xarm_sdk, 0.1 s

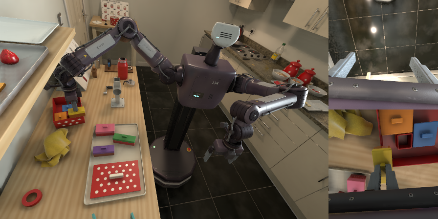R 230 -699 127, 0 1 -100, -91 -42 0, 9. L 488 26 144, 0 0 -100, 0 100 0, 110. Base. Camera 855 -338 739, -74 13 -66, 2 99 17
right.set_servo_cartesian([229.8, -698.9, 126.9, 180.0, 0.4, -65.3])
right.set_gripper_position(70)
left.set_servo_cartesian([487.6, 26.4, 143.6, 179.9, -0.1, 180.0])
left.set_gripper_position(850)
base.move(0.0, 0.0, 0.0)

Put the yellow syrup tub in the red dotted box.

right.set_servo_cartesian([219.5, -717.9, 124.6, 179.9, 0.2, -64.7])
right.set_gripper_position(1)
left.set_servo_cartesian([487.3, 26.7, 143.7, 179.9, 0.0, 180.0])
base.move(-0.1, 0.0, 0.0)
